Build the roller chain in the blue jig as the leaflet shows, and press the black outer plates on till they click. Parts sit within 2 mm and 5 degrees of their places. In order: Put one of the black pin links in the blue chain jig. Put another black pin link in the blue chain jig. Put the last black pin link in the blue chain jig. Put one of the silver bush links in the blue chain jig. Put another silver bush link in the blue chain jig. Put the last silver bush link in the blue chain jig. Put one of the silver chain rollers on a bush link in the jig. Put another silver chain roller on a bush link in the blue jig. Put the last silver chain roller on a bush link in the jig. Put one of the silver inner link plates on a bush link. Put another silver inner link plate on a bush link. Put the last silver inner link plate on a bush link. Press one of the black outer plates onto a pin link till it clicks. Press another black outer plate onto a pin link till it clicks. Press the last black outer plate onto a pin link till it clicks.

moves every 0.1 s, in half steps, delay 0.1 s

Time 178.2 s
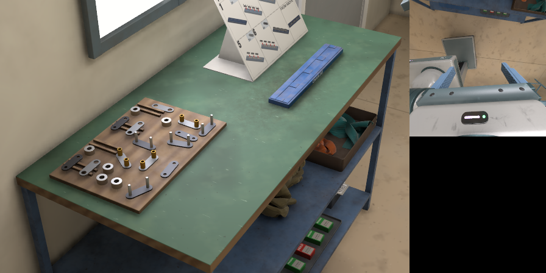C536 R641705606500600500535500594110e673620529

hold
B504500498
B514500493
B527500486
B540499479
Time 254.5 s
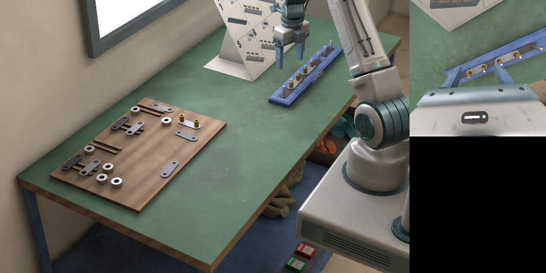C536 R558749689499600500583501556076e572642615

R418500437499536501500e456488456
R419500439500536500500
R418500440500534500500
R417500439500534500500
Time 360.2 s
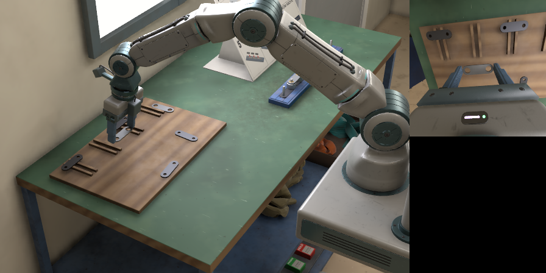C536 R446748602484598507552502585074e531652573

R590500569
R590498569
R590498569
R589500570
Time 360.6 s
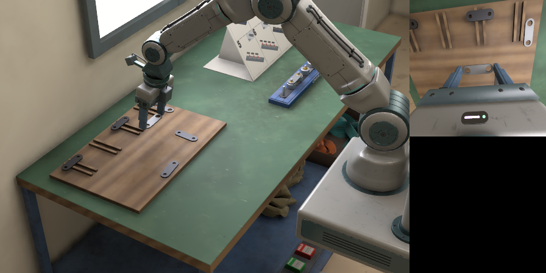C536 R463748615484598507552502585074e539645578

R587500569
R589500567500502500500
R590500569
R590498569e540484525
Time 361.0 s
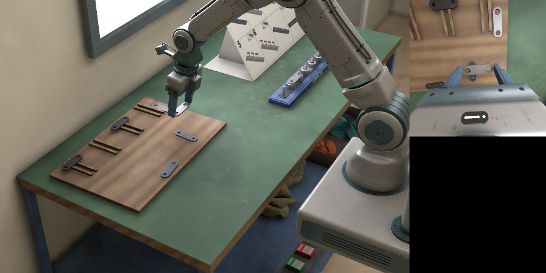C536 R484749631484598508553502585074e551638587

R587500569e538486525
R589500567e540488531
R589500570
R589500570
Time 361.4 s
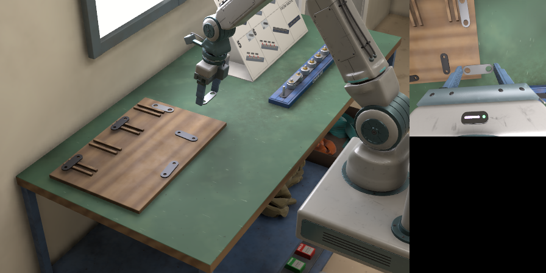C536 R500749644484598508552502585074e558635592

R589500567501502499500
R589500567
R589498567
R587498569
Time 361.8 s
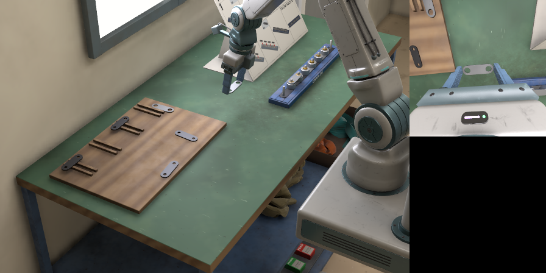C536 R522749661484598508553501585074e569634600

R587500569
R589500567
R589500567
R589500567
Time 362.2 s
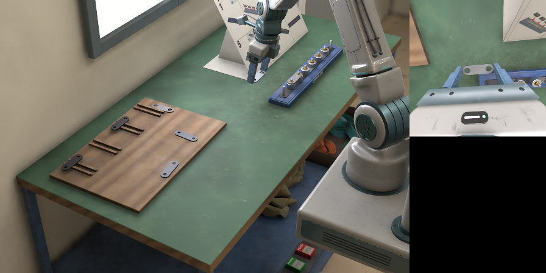C536 R540748676484598508553501585074e577635608

R587500569
R587500569
R587500569500502500500
R587504569
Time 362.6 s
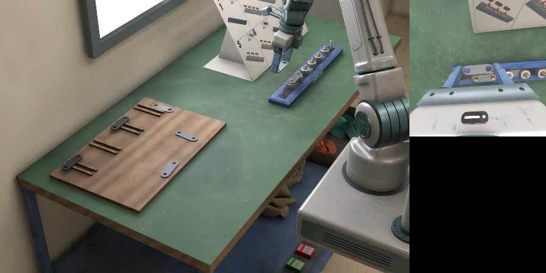C536 R557748689484598508553501585074e583638614

R588508566
R579514560
R565518551
R543516534
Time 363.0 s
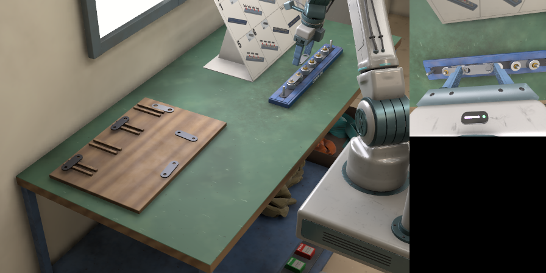C536 R576751704484598508554502584074e593646625

R524510519
R510502507
hold
hold
